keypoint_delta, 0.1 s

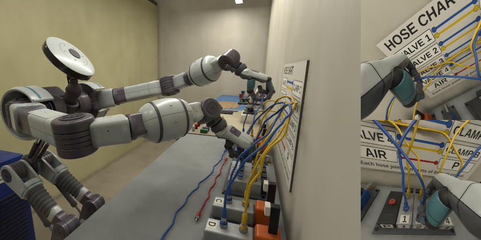R 250 349 825, 21 93 29, 82 0 -57, 0, tips 24 44 133, 27 71 135, 9 56 79. L 383 139 1018, 24 97 -8, -92 25 31, 0, tips 24 -50 134, 28 -65 136, 9 -55 79. Base. Camera 433, 0 22 98, 100 -1 0

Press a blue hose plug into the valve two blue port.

R500506500500499500500499500t502512495i502487493m500500500 L500500500t501493497i501506497m500501500 B500500500
